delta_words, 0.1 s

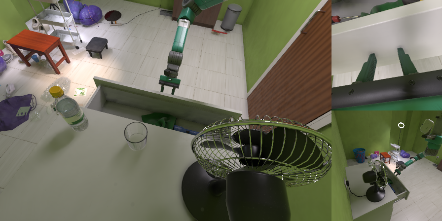R 61 690 537, -18 63 -76, -97 0 23, 45. Base. Camera 774, 7 83 56, 100 -9 0

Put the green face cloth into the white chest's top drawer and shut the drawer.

R left 8 up 1 near 39 tipaway 0 B500500500
